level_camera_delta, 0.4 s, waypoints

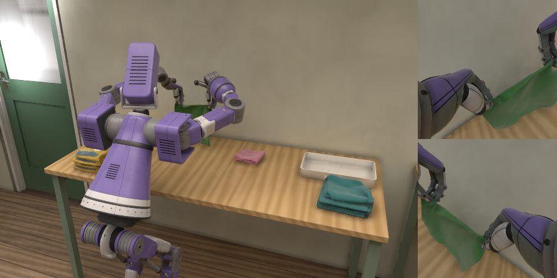R -6 627 1928, -12 99 8, 22 -5 97, 0, tips 13 38 125, 20 53 126, 3 50 127, -12 47 122. L -179 626 2001, 15 99 -1, -46 6 -89, 1, tips 17 -42 122, 22 -59 125, 4 -59 125, -13 -54 122. Base. Camera 879, -1 39 92, 100 1 0

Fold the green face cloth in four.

R490511469501500500500t504524490i500485494m502491495r500500500 L489513468501500499499t501487495i498510496m500505498r500500500 B500500500
